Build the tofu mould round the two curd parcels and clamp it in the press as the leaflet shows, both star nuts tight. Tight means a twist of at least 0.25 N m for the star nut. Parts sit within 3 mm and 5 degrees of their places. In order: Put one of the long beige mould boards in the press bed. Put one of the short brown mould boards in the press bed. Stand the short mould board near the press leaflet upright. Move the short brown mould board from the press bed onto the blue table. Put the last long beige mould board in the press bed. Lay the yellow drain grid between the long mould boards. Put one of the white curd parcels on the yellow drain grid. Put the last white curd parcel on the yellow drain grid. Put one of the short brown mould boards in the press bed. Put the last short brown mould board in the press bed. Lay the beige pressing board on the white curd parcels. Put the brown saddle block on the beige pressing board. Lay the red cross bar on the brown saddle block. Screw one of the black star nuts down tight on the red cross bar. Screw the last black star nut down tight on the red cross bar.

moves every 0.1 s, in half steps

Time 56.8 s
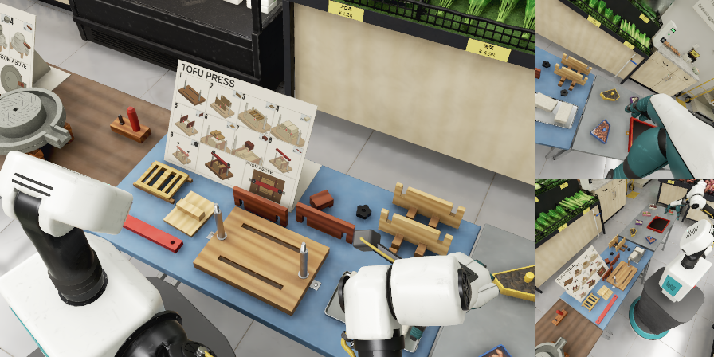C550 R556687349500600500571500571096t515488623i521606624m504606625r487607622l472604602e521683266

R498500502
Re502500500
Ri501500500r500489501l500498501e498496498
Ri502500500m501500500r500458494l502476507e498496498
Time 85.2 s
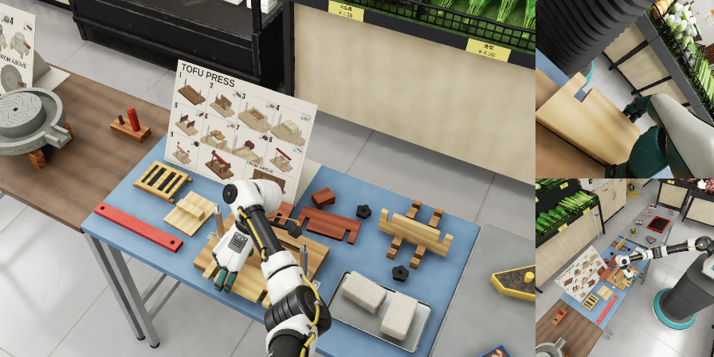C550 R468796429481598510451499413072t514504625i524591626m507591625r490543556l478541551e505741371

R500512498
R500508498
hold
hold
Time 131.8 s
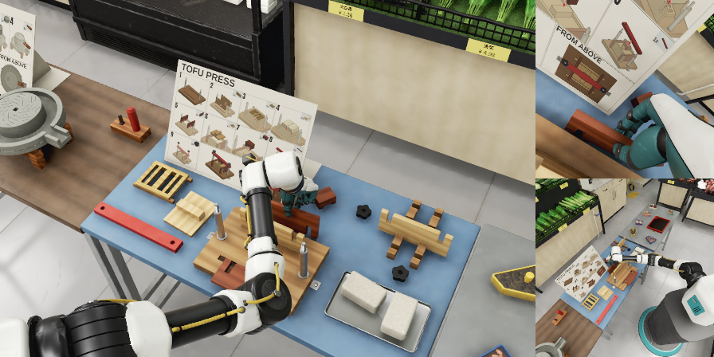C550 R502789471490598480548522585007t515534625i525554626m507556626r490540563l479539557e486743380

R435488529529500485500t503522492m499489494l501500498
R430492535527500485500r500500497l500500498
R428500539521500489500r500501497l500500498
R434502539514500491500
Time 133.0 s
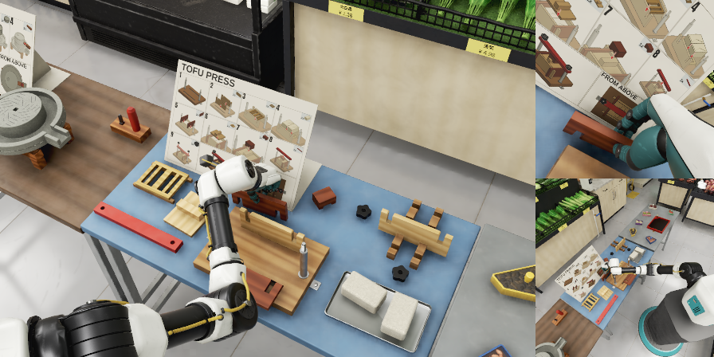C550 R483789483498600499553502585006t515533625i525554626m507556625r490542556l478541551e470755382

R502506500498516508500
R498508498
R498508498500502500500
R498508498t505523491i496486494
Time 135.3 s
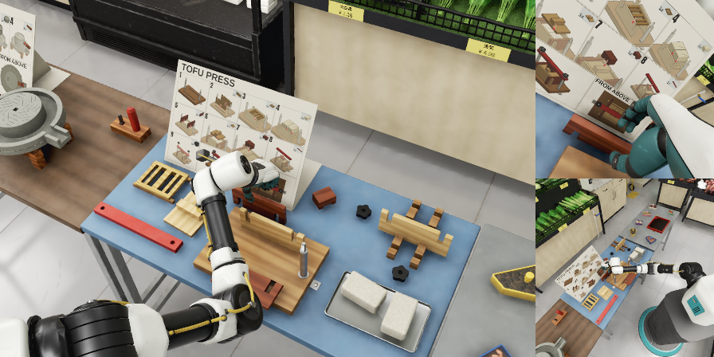C550 R481781480500600502553498585036t515521624i524572625m506573625r490541566l478539559e473754380

R467450476515482487500
R473466481510486490500
R483478487508490494500
R490490494
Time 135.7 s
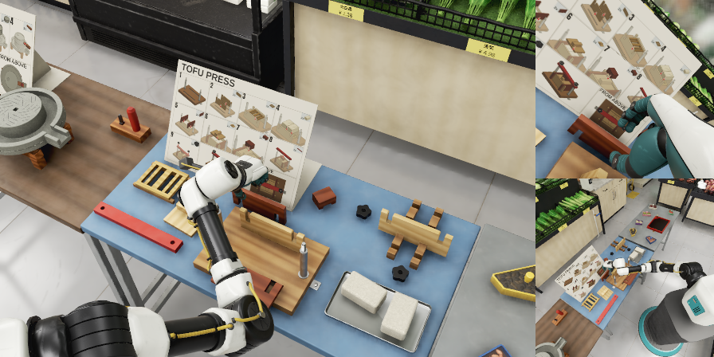C550 R477773477507599511544487589036t515521624i524572625m506573625r490541566l478539559e478754374

hold
hold
hold
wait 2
R500498500
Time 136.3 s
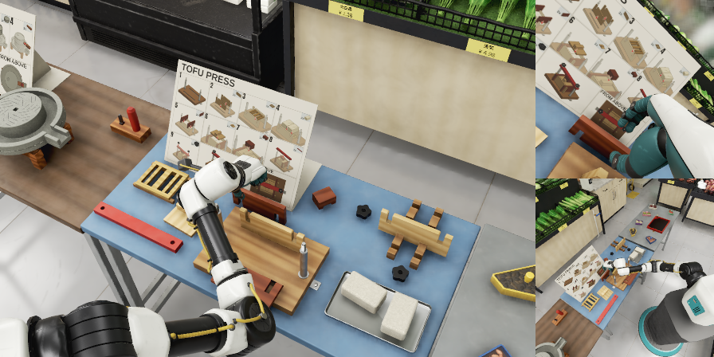C550 R476773477506599512543487589036t515521624i524572625m506573625r490541566l478539559e479754374

R502498500500500498500
hold
hold
hold
B496501495
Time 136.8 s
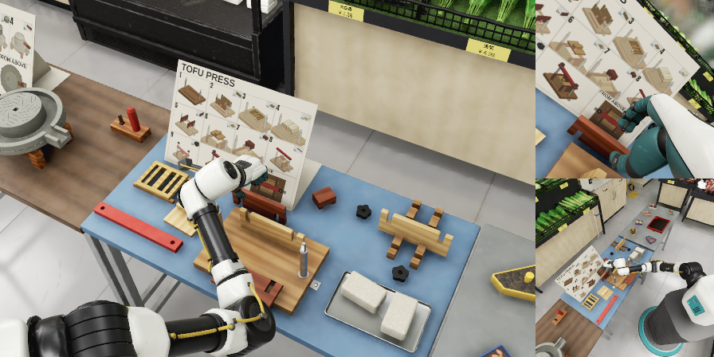C550 R477773477507599512543486589036t515521624i524572625m506573625r490541566l478539559e479754374

B486503481
R498498496 B474506464
B466509453
B466509453
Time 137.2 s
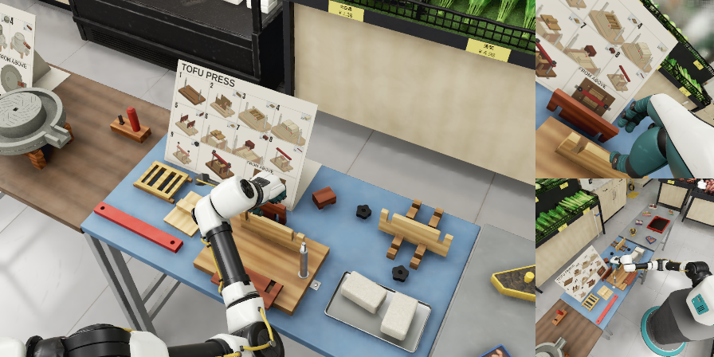C550 R491773459508599511551486585036t515521624i524572625m506573625r490541566l478539559e484754356

B476506466
B490502485
hold
hold
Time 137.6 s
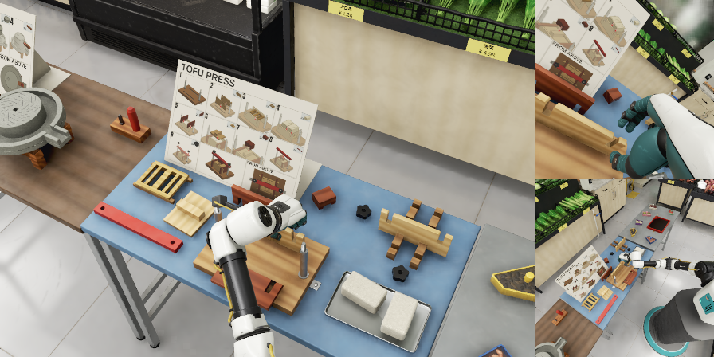C550 R499773446509599511556486582036t515521624i524572625m506573625r490541566l478539559e485754344

hold
hold
hold
hold
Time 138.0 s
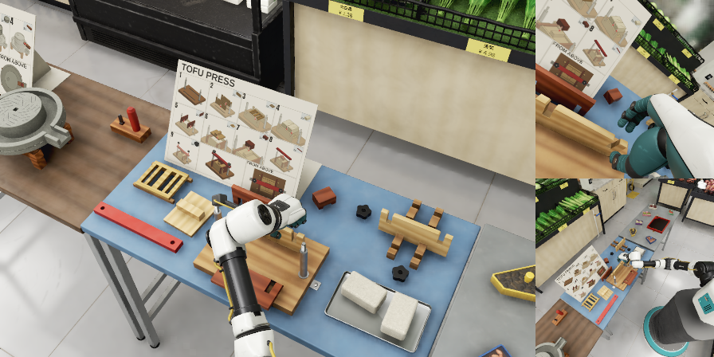C550 R499773446509599511556486582036t515521624i524572625m506573625r490541566l478539559e486754344

R496502498t500501500i500499500m500499500
R485506487506500494500t500504500i500495500m500495500
R471514473515498489500
R458522456525498485500t500504500i500496500m500496500
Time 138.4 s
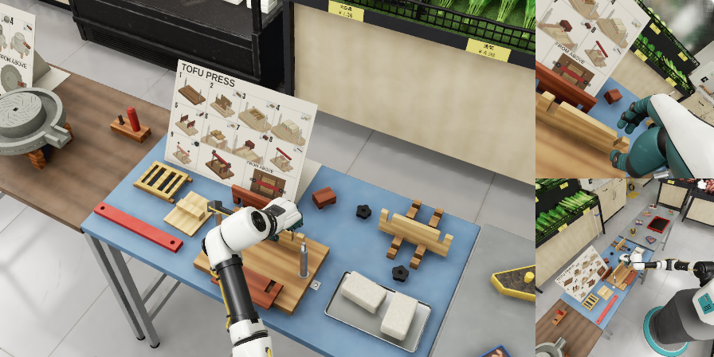C550 R496774444513598515555480581030t515524624i524569625m506569625r490541566l478539559e485757340

R451524444531498481500t500503500
R447524431535496478500t500510498i499496499m500495498r500500498l501500498
R451522426535496478500t500502500i500498500m500498500r499500500l501500500
R454524422535496480500t500508498i500495499m500495499r500500498l501500499
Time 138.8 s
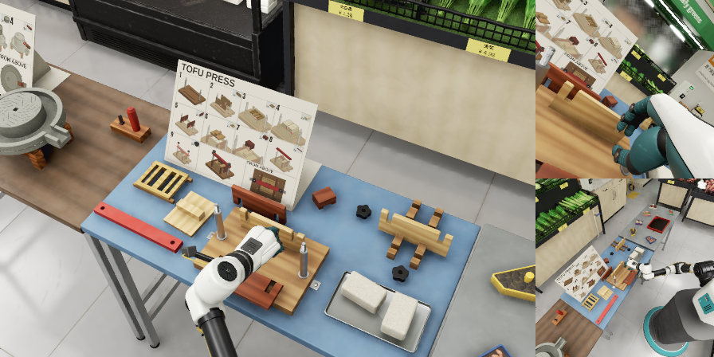C550 R487778432526589538548454575019t515531623i523565625m506565624r490541565l479539558e481763318

R454526420535498480500t500496501i501502501m500502501r500500501l500500501
R457528424535498478500
R461532430533496478500
R463536440533496480500i500501500
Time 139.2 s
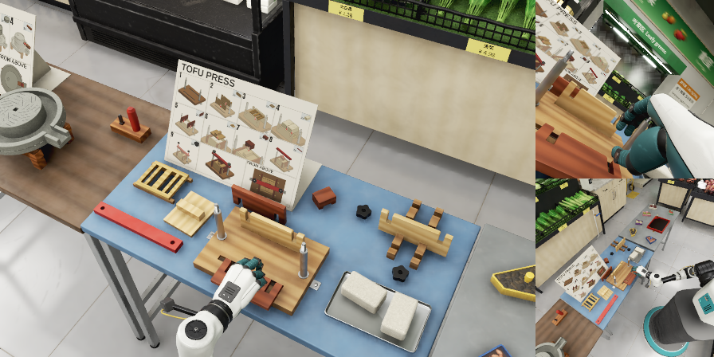C550 R480782418537574556540433563023t515529624i524566626m506566625r490540566l479539559e473765296

R464538452535496480500
R466542466535496480500
R469546481535494480500
R472548495535494480500
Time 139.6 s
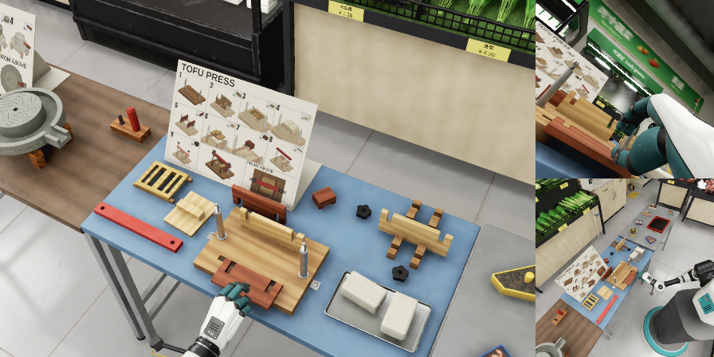C550 R473790409546549574525413542024t515527624i524567625m506566625r490541566l479539559e467766290

R476548503533496482500
R480540509527496485500
R484528509521496489500
R492516506
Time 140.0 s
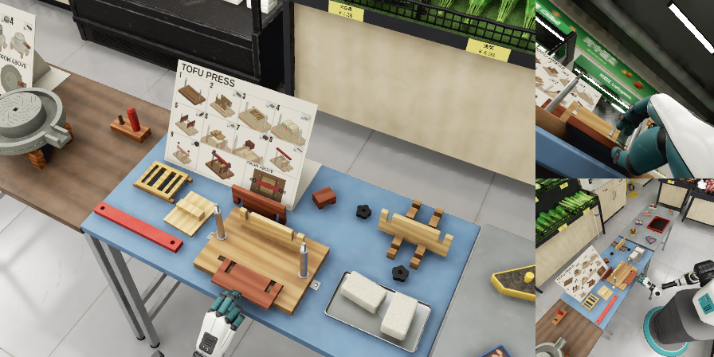C550 R469796410548529583514404525024t515527624i524567625m506566625r490541566l479539559e461771297

hold
R498502500500500500500
hold
R498500502
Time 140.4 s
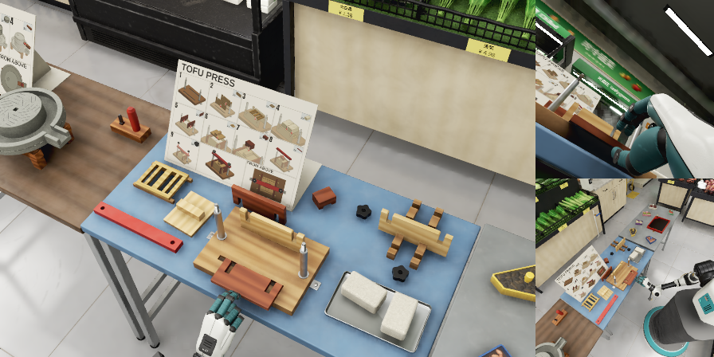C550 R468798411548526584513403522024t515527624i524567625m506566625r490541566l479539559e461771298

hold
hold
hold
R498500502
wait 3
R504504510
R511508521
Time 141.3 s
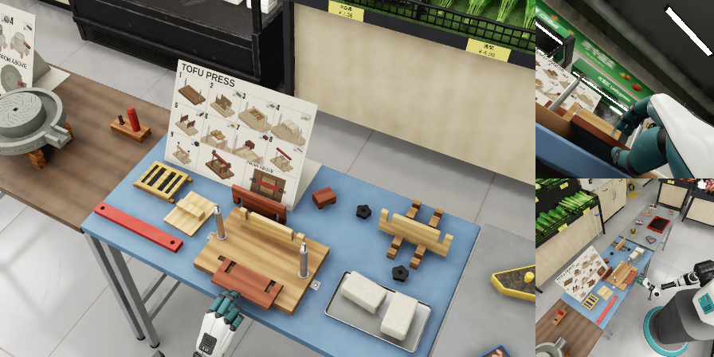C550 R469798411548526584513403522024t515527624i524567625m506566625r490541566l479539559e461771299

R515508529
R515504529
R511502525
R505502516
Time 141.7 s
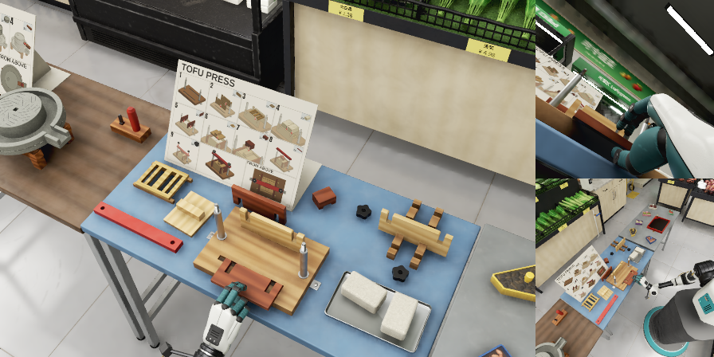C550 R472799417548526584513403522024t515527624i524567625m506566625r490541566l479539559e462772305

R502500508
R500500502t500499500
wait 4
R498502498
hold
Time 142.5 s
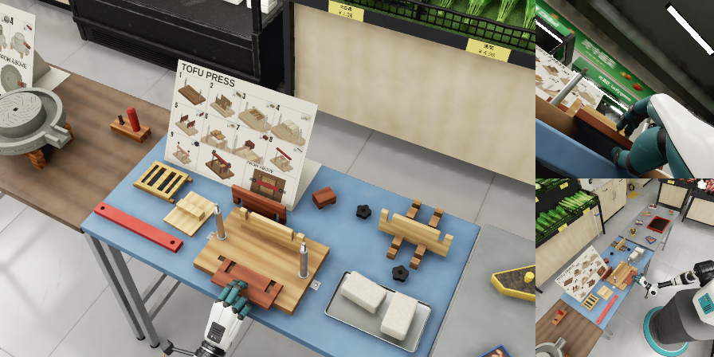C550 R472799418548526584513403522024t515528624i524567625m506566625r490541566l479539559e462772305

Rt499498500
hold
Rt499498501
Rt500503501i500495500m500495500
Rt500504500
Rt500506500i500494500m500495500
Rt500506500i500494500m500495500
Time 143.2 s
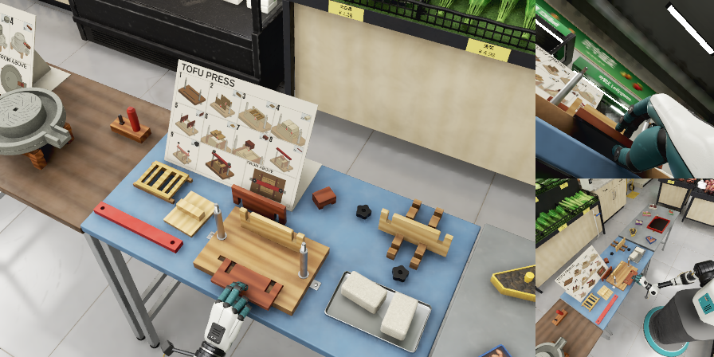C550 R472799418548526584513403523016t515531624i524562626m506562625r490541566l479539559e462772305

Ri500494500m500495500
Rt500501500i500494500m500495500
R498496502498500502500t500505498i499497499m500498499
R500482502486500507500t501514495i498494497m500496497r500500498l500500499
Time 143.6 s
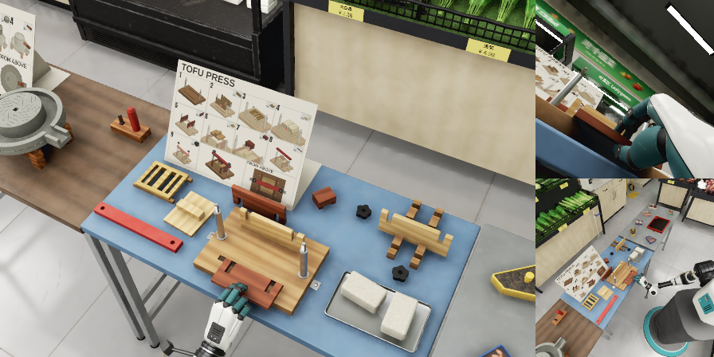C550 R472799418548527584513404523010t515532625i524557626m506558626r490541566l479539559e462772305

R502466502473500515500t502522492i498492496m499493496r500500497l500500497
R502458504467500518500t503523492i498490496m499491496l501500497
R500460506465500520500i498489496m499491496r500500497
R502462508465500518500t503520493m500490495r500500497l501501498
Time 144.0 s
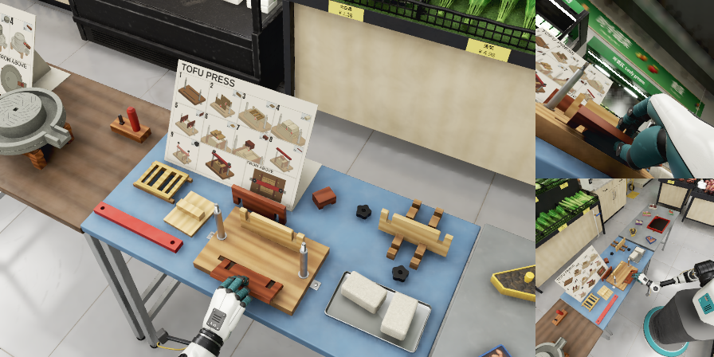C550 R473793418544546577523411540007t515536624i524558625m506559625r490540563l479540557e466769298

R502464510465500518500l500500498
R504464510467502518500r500500497l500500498
R505464512467502520500t502519493l500500498
R507466514465502518500r500501497l500501498
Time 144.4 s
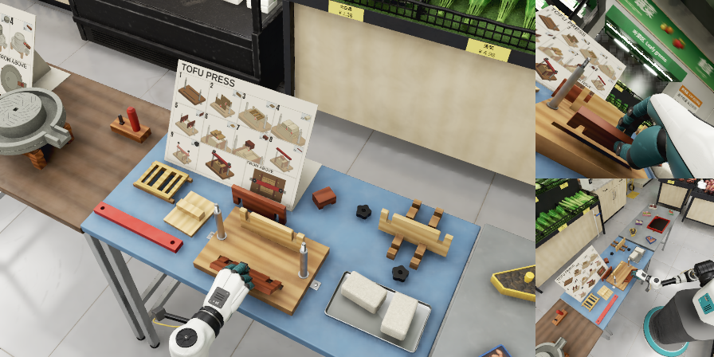C550 R474786420534572560536431562007t515537624i524558626m507559625r490540559l479540554e467769298

R509468516465500518500
R509470516465500518500
R509472516463500518500r499501498l500501498
R507474518463500520500
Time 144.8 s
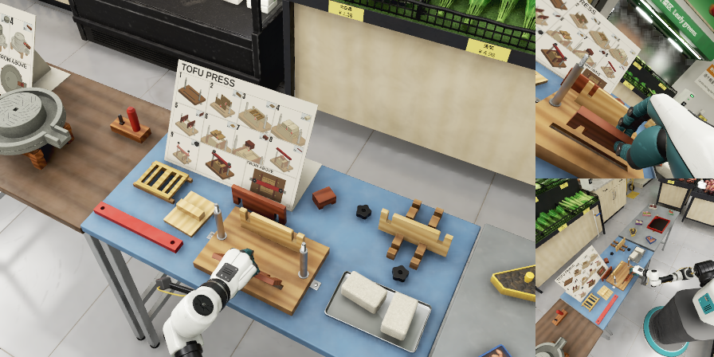C550 R475780423522589540544454577007t515537624i524558626m507559625r490541557l478541552e472768309

R507474520465500520500
R509474520465500518500
R511476521463500518500
R511478523463502520500
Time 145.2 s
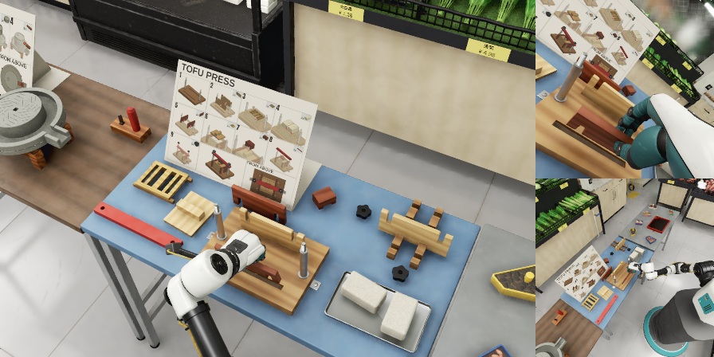C550 R477776426510598519548478585007t515537624i524558626m507559625r490542556l478542551e483762325

R511482521467502518500
R505486514479500511500
hold
hold
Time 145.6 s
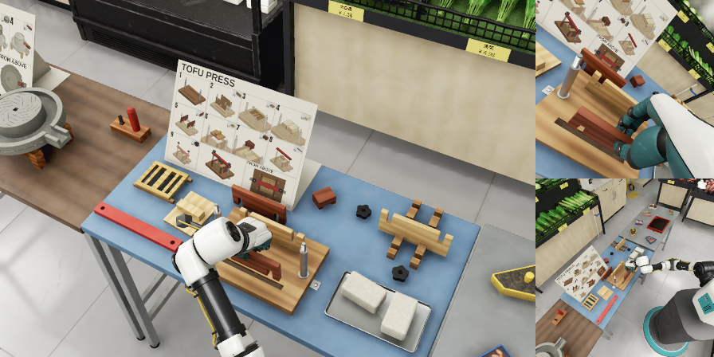C550 R478773429500600500549500587007t515537624i524558626m507559625r490542556l478542551e486757336

hold
R502480508
R507458522
R522446551498500500500
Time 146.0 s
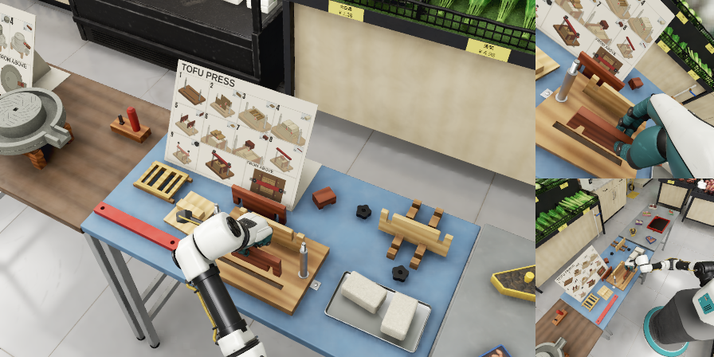C550 R479769431500600500550500587007t515537624i524558626m507559625r490542556l478542551e487756339

R536450578
R554460595496502500500
R570474597t503519493m499489495r500501500
R584490588498502500500
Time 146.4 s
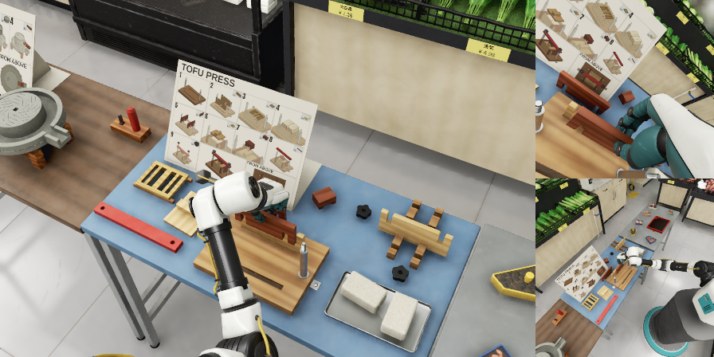C550 R490761448499600497550503586007t515537624i524558625m507558625r490542556l478542551e480751358

R597502577498502498500
R605518561498502498500
R610532549498502498500
R605554531
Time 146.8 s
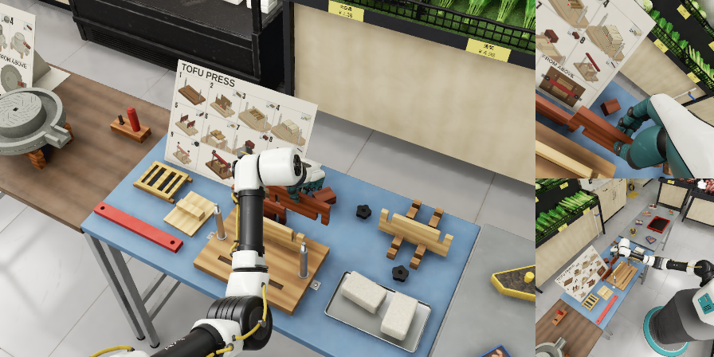C550 R511764462499600494551506586007t515536624i524558626m507558625r490543556l478542551e478741371

R589572516500500498500
R558590505
R526596501
R506584500
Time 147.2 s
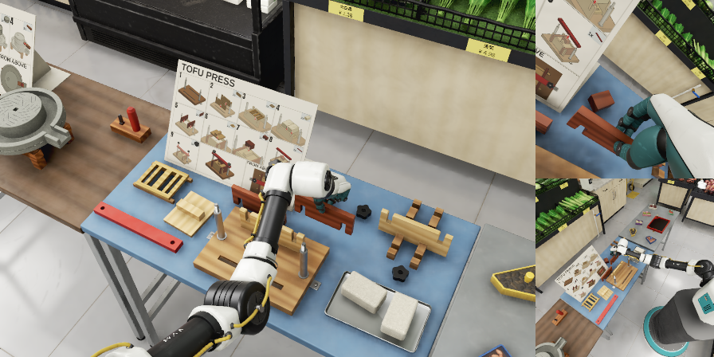C550 R524781465498600493551507586007t515536624i524558625m507558625r490543556l478542551e476737376

R500556500
R498530500
hold
hold
